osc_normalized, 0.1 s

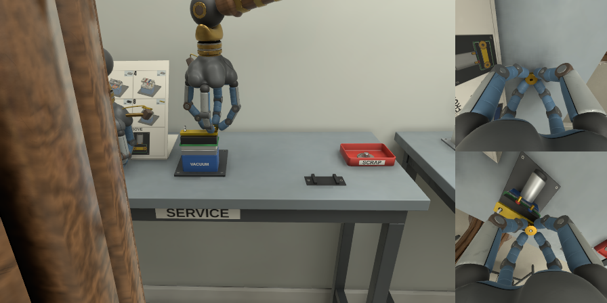R 637 -253 137, 0 0 -100, -31 -95 0, 27, tips 0 -23 177, 22 0 178, 0 23 178, -24 0 178. L 668 28 19, 0 0 -100, -73 -68 0, 22, tips 0 21 177, 20 1 177, 0 -21 177, -21 1 178. Base. Camera -231 -221 465, 90 -7 -43, -9 -100 -2

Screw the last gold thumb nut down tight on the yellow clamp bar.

[-0.001, 0.002, 0.004, 0.001, 0.001, 0.274, 0.65, 0.000, -0.009, 0.003, 0.016, 0.001, 0.003, 0.001, 0.012, 0.004, -0.013, 0.002, 0.001, 0.000, 0.000, 0.000, 0.000, 0.000, 0.000, 0.93, 0.000, 0.000, 0.000, 0.000, 0.000, 0.000, 0.000, 0.000, 0.000, 0.000, 0.000, 0.000, 0.000, 0.000, 0.000]
